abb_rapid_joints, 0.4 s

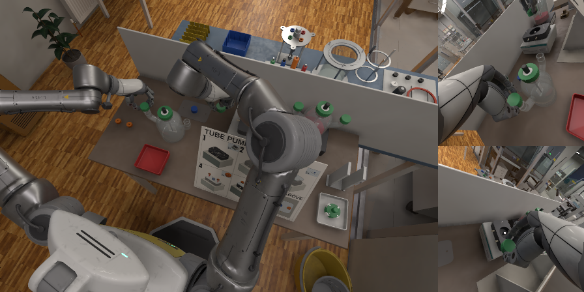R joints 131 36 -113 84 -77 85 -70, 613 -42 258, 0 -1 -100, 67 -74 0, 27, tips 15 29 134, 26 72 135, 6 71 135, -11 47 60. L joints 112 91 -108 133 87 -40 32, 558 263 188, -1 0 -100, -81 59 0, 27, tips 15 -28 134, 27 -72 136, 7 -70 135, -11 -47 60. Torso joints 655. Base. Camera 185 -205 931, 38 16 -91, 35 -94 -2
T_ROB_R: MoveAbsJ [131.3,35.8,-112.7,84.5,-77.4,85.1,-69.8], vmax, fine, tool0;
T_ROB_R: g_MoveTo 26.7;
T_ROB_R: Set_thumb [15.0,28.5,133.7];
T_ROB_R: Set_index [25.9,71.5,135.5];
T_ROB_R: Set_middle [6.1,71.4,135.0];
T_ROB_R: Set_ring [-10.7,46.6,60.4];
T_ROB_L: MoveAbsJ [112.3,90.5,-108.1,132.7,87.1,-40.2,31.8], vmax, fine, tool0;
T_ROB_L: g_MoveTo 27.0;
T_ROB_L: Set_thumb [14.9,-27.9,133.9];
T_ROB_L: Set_index [26.5,-71.8,135.6];
T_ROB_L: Set_middle [7.0,-70.3,135.3];
T_ROB_L: Set_ring [-10.8,-46.8,60.4];
Set_torso [654.7];
Set_base [0.0,0.0,0.0];

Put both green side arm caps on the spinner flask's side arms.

T_ROB_R: MoveAbsJ [129.9,36.7,-105.7,91.0,-84.7,69.5,-89.2], vmax, fine, tool0;
T_ROB_R: g_MoveTo 11.5;
T_ROB_R: Set_thumb [16.0,53.5,125.7];
T_ROB_R: Set_index [23.6,58.1,131.4];
T_ROB_R: Set_middle [6.1,59.6,130.3];
T_ROB_R: Set_ring [-10.7,45.9,60.8];
T_ROB_L: MoveAbsJ [112.3,90.5,-108.1,132.6,87.1,-40.2,31.8], vmax, fine, tool0;
T_ROB_L: g_MoveTo 11.9;
T_ROB_L: Set_thumb [16.9,-50.9,126.9];
T_ROB_L: Set_index [24.3,-58.8,132.0];
T_ROB_L: Set_middle [5.9,-61.1,131.5];
T_ROB_L: Set_ring [-10.8,-46.2,60.5];
